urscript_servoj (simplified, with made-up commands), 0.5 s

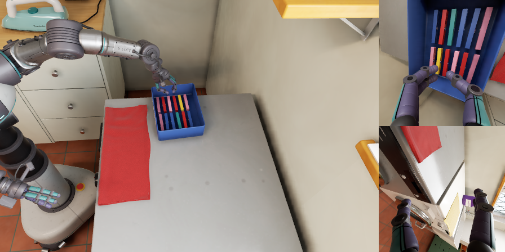R joints 108 35 69 120 33 51 -92, 413 -28 117, 77 39 -50, 44 23 87, 83, tips 0 -51 96, 8 50 97, -8 50 97. L joints 128 9 -53 83 -120 42 152, 372 461 92, 35 22 -91, -56 -73 -40, 11, tips 0 12 96, 8 -11 97, -8 -10 96. Torso joints 274. Camera 786 -18 776, -32 48 -81, 78 62 6
right: servoj([1.8868, 0.6137, 1.1974, 2.1013, 0.5750, 0.8950, -1.6135])
right: rq_move(0)
right: set_thumb([0.000, -0.051, 0.096])
right: set_index([0.008, 0.050, 0.097])
right: set_middle([-0.008, 0.050, 0.097])
left: servoj([2.2328, 0.1647, -0.9241, 1.4507, -2.0894, 0.7364, 2.6576])
left: rq_move(222)
left: set_thumb([0.000, 0.012, 0.096])
left: set_index([0.008, -0.011, 0.097])
left: set_middle([-0.008, -0.010, 0.096])
set_torso([0.274])

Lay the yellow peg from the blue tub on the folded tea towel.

right: servoj([1.8865, 0.6140, 1.1976, 2.1005, 0.5753, 0.8935, -1.6135])
right: set_index([0.008, 0.049, 0.097])
right: set_middle([-0.008, 0.049, 0.097])
left: servoj([1.8357, 0.4208, -1.0494, 0.6935, -2.1392, 1.2042, 3.0205])
left: rq_move(220)
left: set_middle([-0.008, -0.011, 0.096])
